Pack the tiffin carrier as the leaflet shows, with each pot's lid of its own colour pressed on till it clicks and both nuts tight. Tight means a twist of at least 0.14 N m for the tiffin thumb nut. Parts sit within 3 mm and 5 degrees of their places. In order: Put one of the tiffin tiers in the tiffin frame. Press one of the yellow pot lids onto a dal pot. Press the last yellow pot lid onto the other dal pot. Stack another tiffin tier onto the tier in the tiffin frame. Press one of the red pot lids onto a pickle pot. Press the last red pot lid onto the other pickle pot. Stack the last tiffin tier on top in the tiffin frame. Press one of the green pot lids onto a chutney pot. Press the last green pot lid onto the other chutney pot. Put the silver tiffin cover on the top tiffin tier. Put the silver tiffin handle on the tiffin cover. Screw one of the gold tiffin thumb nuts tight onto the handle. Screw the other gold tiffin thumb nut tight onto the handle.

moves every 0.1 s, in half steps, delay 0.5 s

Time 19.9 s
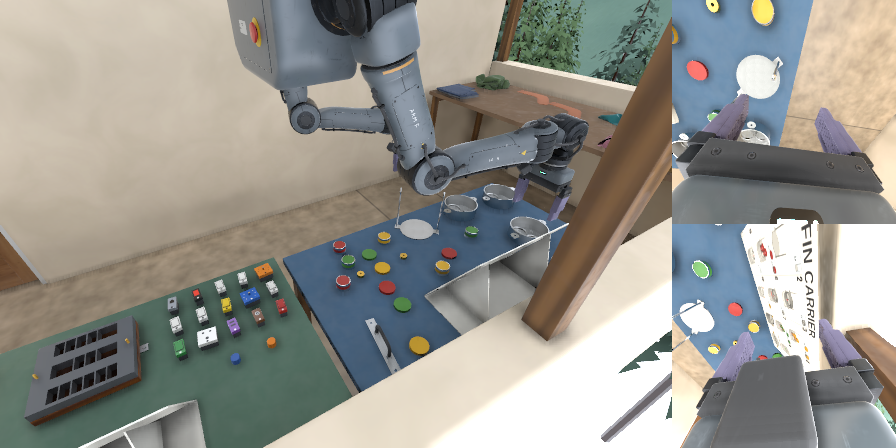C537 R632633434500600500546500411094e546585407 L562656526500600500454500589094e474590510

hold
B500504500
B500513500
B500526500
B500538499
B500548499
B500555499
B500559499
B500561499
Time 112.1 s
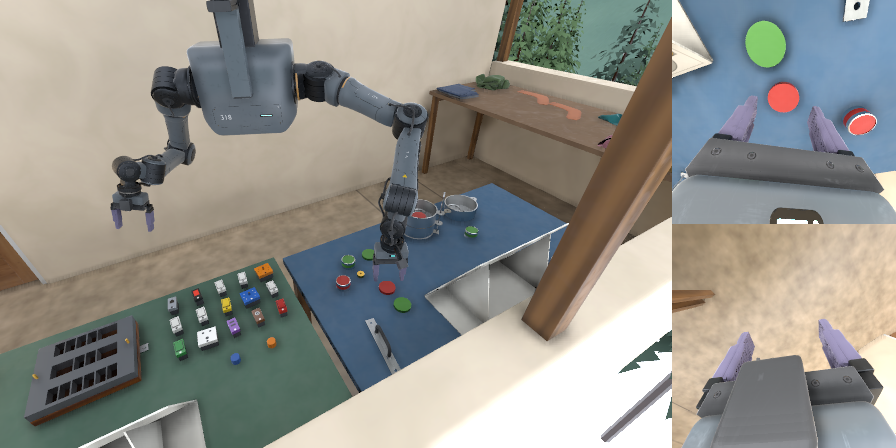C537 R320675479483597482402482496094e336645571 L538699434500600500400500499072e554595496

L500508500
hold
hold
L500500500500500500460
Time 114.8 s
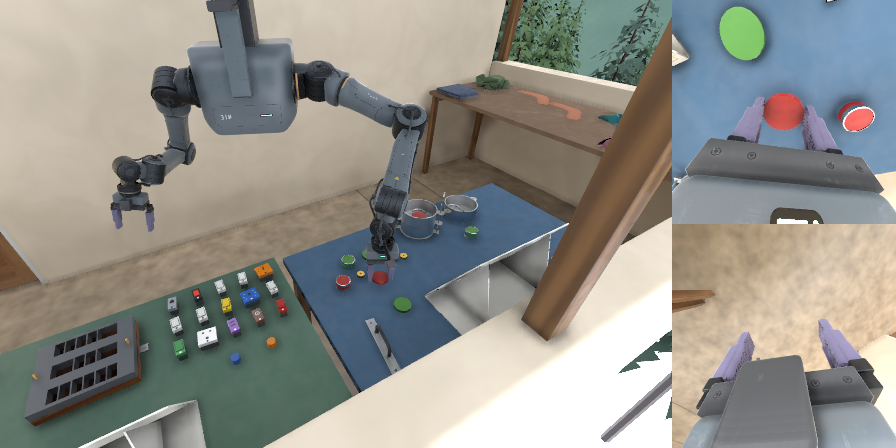C537 R320675479483597482402482496094e337645571 L527698438500600499400500508053e555594497

L464492513500506500500
L482496507
hold
hold
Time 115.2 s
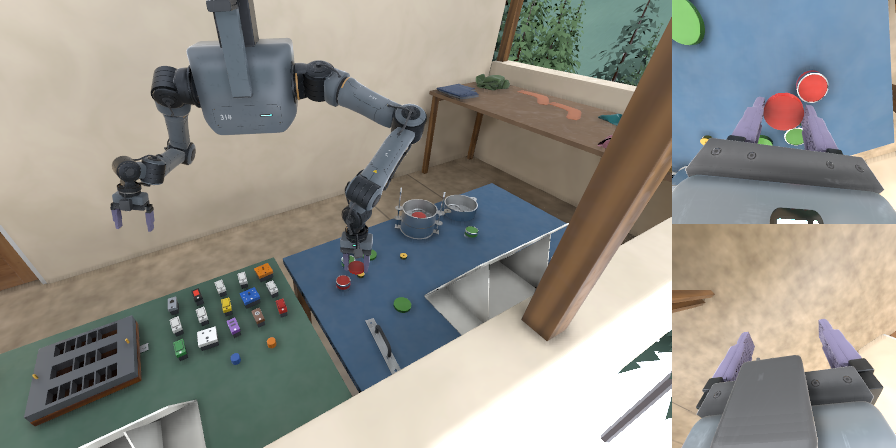C537 R320675479483597482402482496094e337645571 L509694445501600500403501522053e553595494

hold
L498504489
L495510476
L491522463
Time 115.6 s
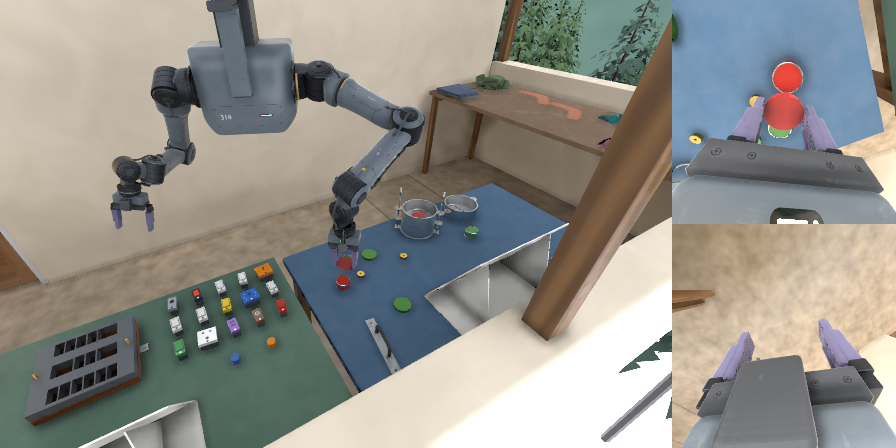C537 R320675479483597482402482496094e337645571 L503692446501600499403501525053e552595493

L490532458
L493536474
L498534491
L503526500
L501516502
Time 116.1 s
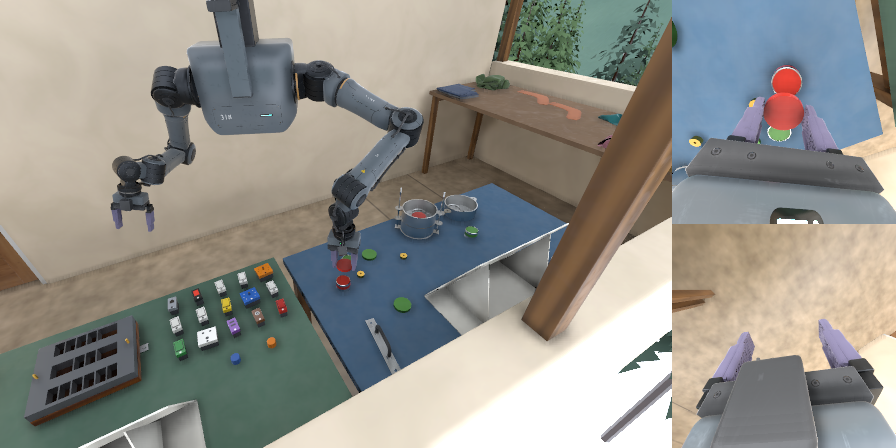C537 R320675479483597482402482496094e337645571 L503694444500600500403500525053e550596491

L500512500
L500510500e496500495
L500508500e499496496
L500506500500500500500
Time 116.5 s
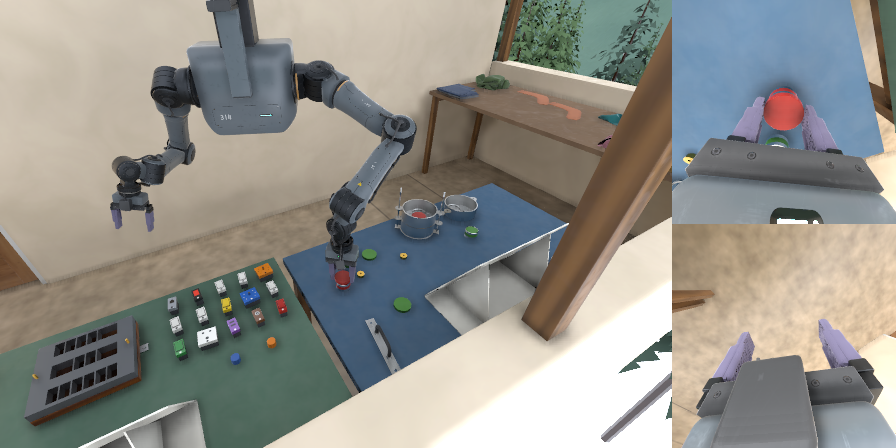C537 R320675479483597482402482496094e337645571 L501701438501600500403501525053e545600487

hold
hold
L500486500
L501466502
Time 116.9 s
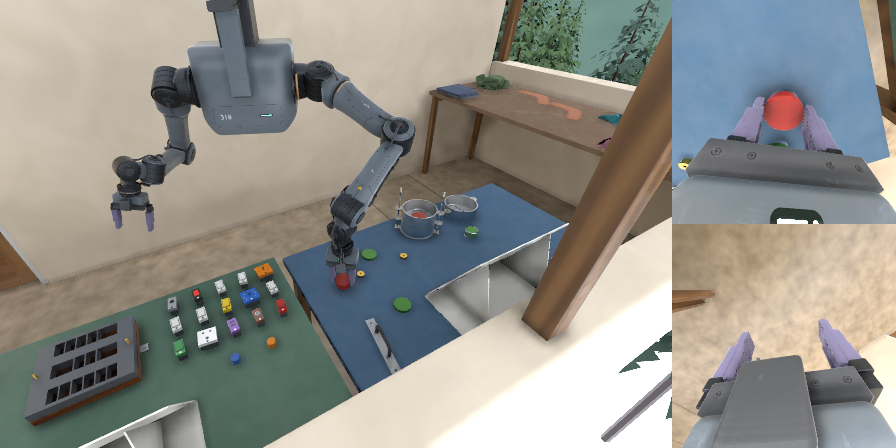C537 R320675479483597482402482496094e337645571 L502704438500600500403500525053e545600487

L508450506
L522446516
L543446531
L562448547
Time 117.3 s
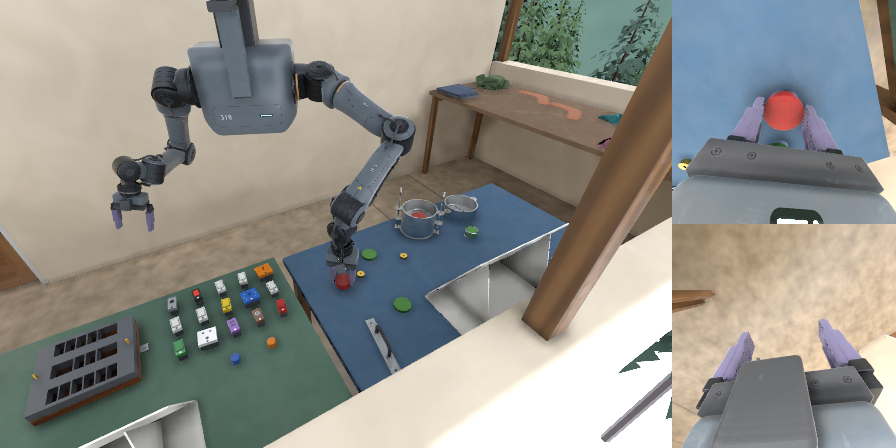C537 R320676479483597482402482496094e336645571 L502703438500600500403500525053e545600487

L571454558
L574458558
L572460556
L572462559
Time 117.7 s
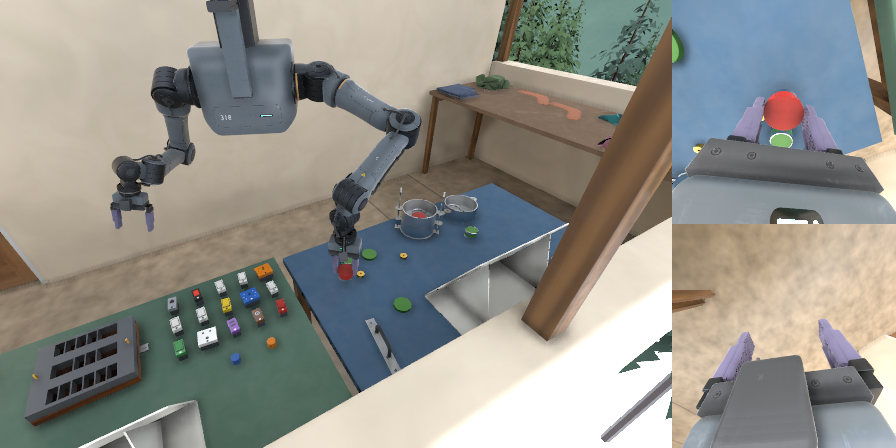C537 R320675479483597482402482496094e336645571 L507691442500600499403501525053e552594492

L574464561
L574468561
L574470561
L573470563
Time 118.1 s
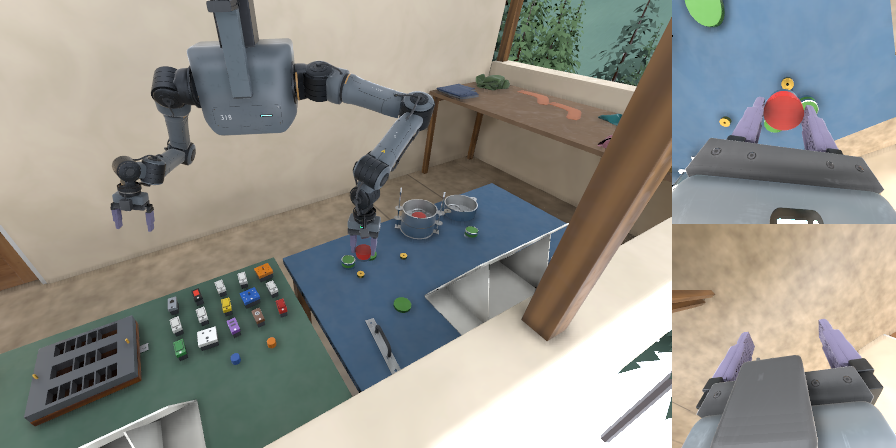C537 R320675479483597482402482496094e337645571 L523681455500600499403500525053e563586509

L575472565
L573476566
L570482569
L568488573
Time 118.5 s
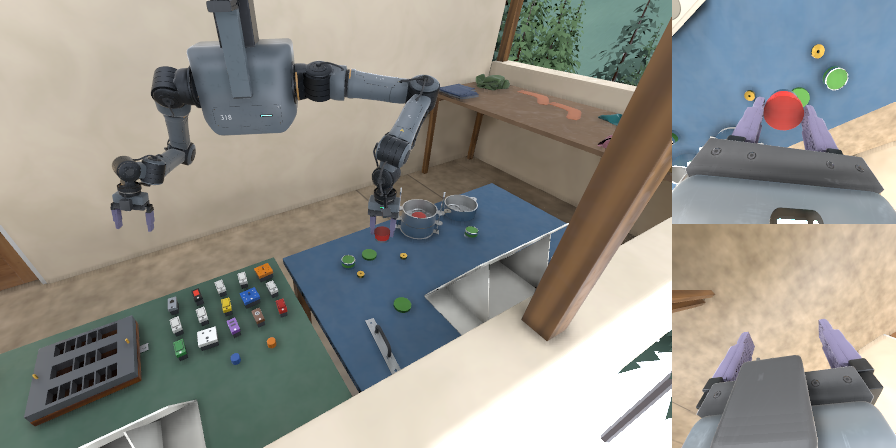C537 R320675479483597482402482496094e337645571 L539674468500600499403500525053e570579529

L564496577e487478583
L558506582
L554514583
L552518585
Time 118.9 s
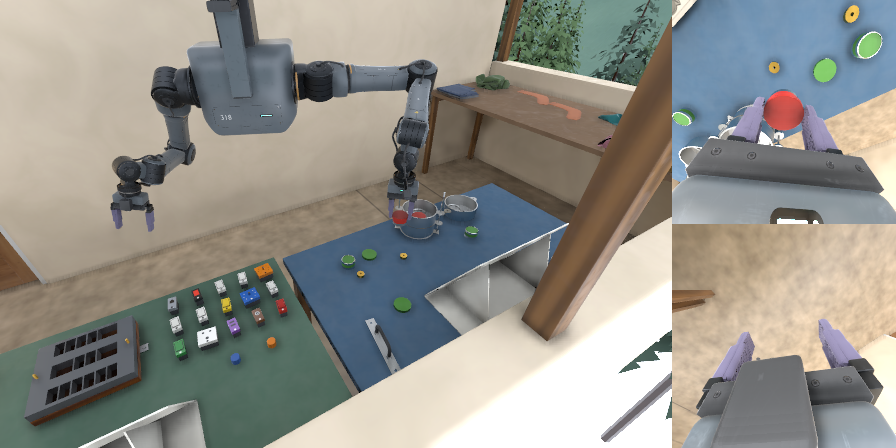C537 R320675479483597482402482496094e337645571 L554669481500600500403500525053e571573544

L548522583e479482552
L541524578e480488547
L530518559
L519510537
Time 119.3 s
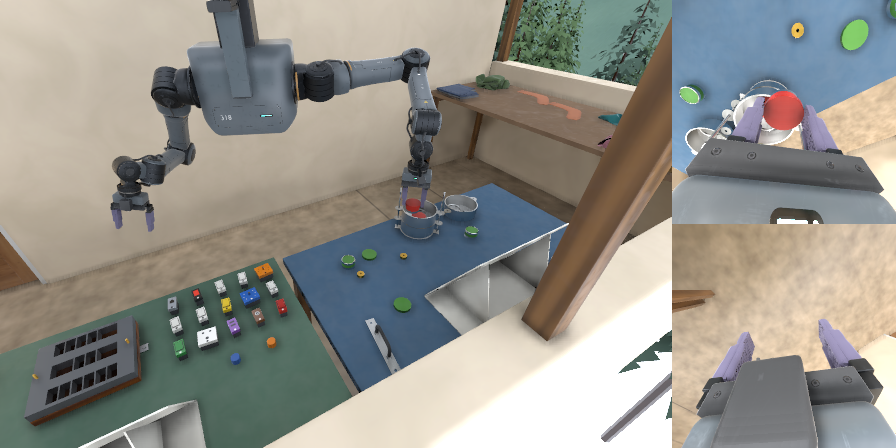C537 R320675479483597482402482496094e336645571 L567669499500600500403500525053e568567563

L509504516
hold
L500500500
hold
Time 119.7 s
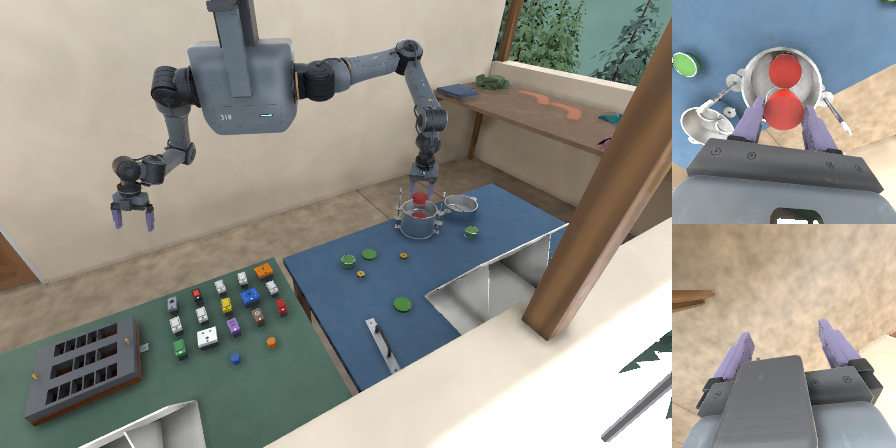C537 R320676479483597482402482496094e336645571 L578674518500600500403500525053e562562576

L500502500
L502512499
L502526499
L499542498
L500554500
L500546500
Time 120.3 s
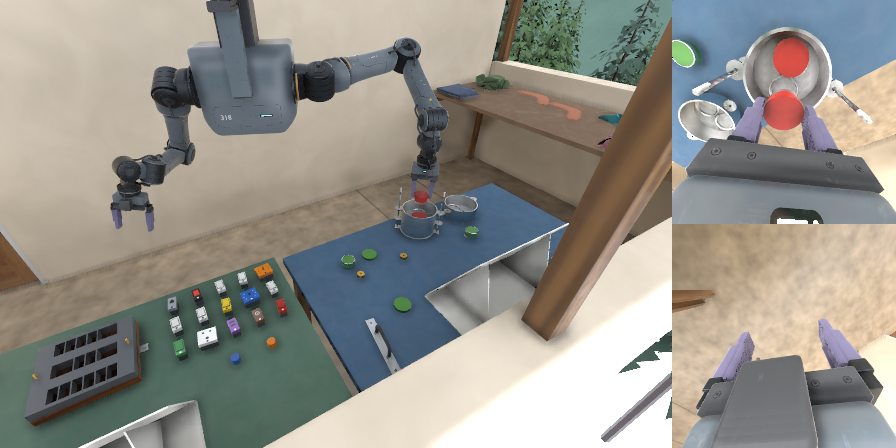C537 R320675479483597482402482496094e336645571 L579675520500600500403500525053e562562577

L500532500
L500520500e503512495
L501514502
hold
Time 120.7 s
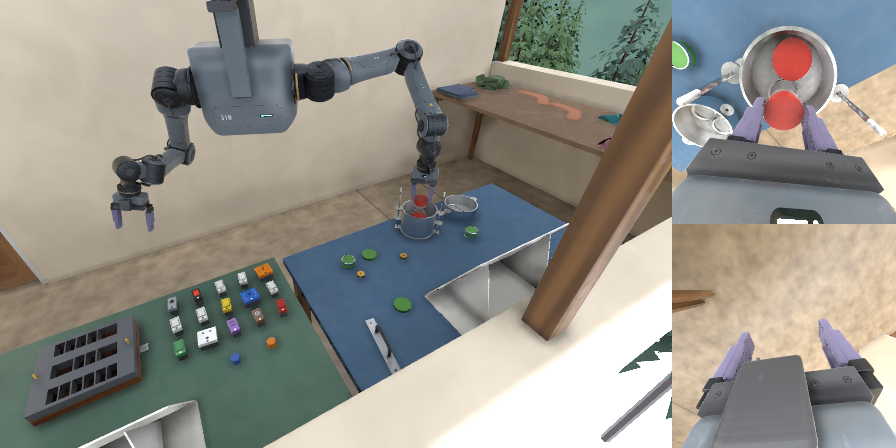C537 R320675479483597482402482496094e336645571 L579681520500600500403500525053e563563574

hold
hold
L498502501500500500514
L498502501500500500505
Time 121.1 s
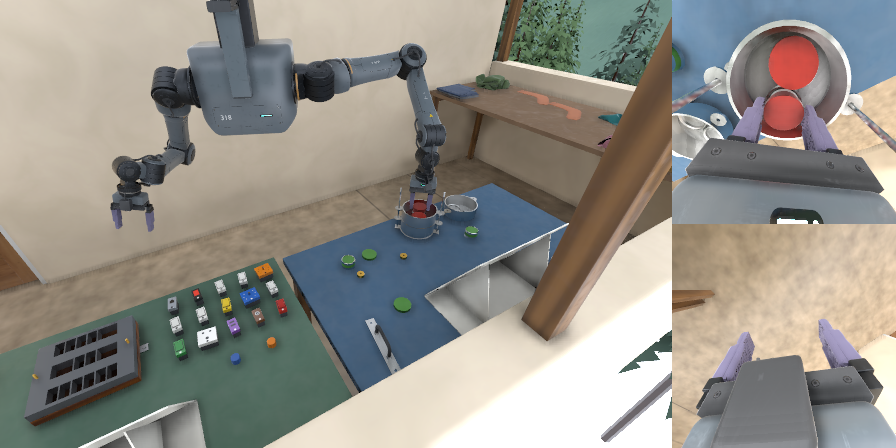C537 R320675479483597482402482496094e336645571 L579689520500600500403500525053e565566570

hold
hold
hold
hold
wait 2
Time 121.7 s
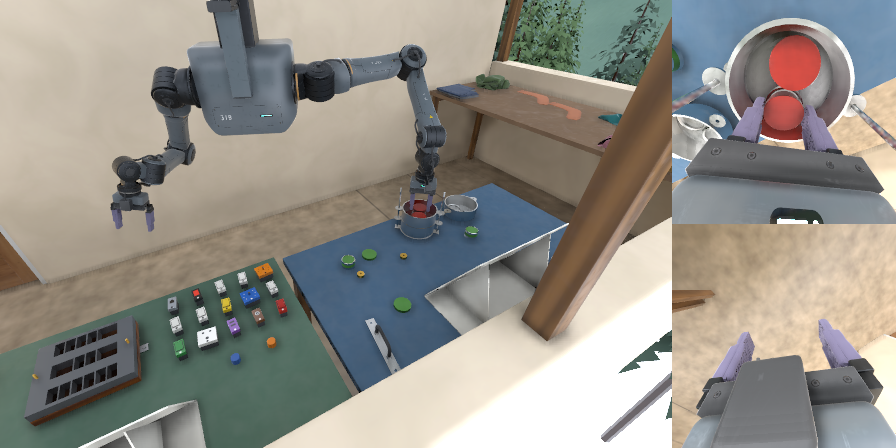C537 R320675479483597482402482496094e336645571 L579690520500600500403500525053e565566570

L500478497
L502454499500498500500
L510438505501482502500
L522432510501460502500
L544442520500436500500e483496536
L562458529500418500476e486506530
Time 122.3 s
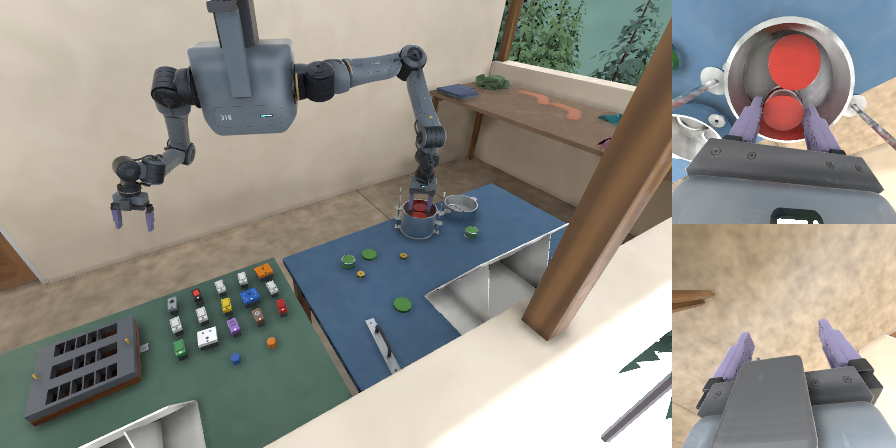C537 R320675479483597482402482496094e336645571 L579690520500600500403500525058e565566570

L567476537500408500500e492508518
L565490542502406499500e495512512
L561504543500406500500e498516507
L555518542500406500500e502520499
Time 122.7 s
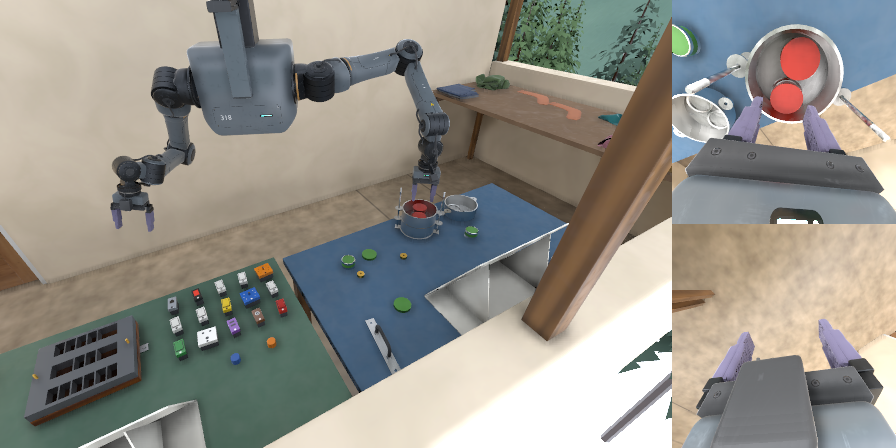C537 R320675479483597482402482496094e337645571 L583675521500600500400500504058e561563578

L551528543500406500500e501526502
L548536546500406500500e503530500
L546542547502406499500e506532495
L545546549502406499500e505540493
